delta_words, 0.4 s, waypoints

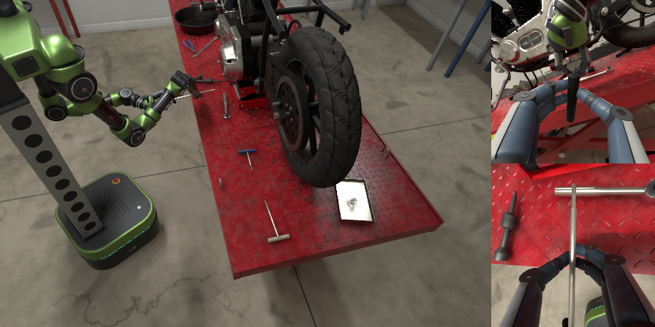R -232 1109 1453, 37 88 31, 34 19 -92, 0, tips 0 -7 144, 12 7 146, -12 5 146. L -378 1111 1413, 96 -13 26, 29 47 -83, 10, tips 0 13 144, 12 -14 146, -12 -14 146. Base. Camera 1906, 2 76 65, 100 -2 0

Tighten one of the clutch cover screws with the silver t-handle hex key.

R left 13 down 3 away 7 tipaway 3 ccw 1 tipright 3t500501499i500499500m500499499 L left 18 down 2 away 7 tipnear 10 tipright 3 close 10t500482491i500514494m500514494 B500500500
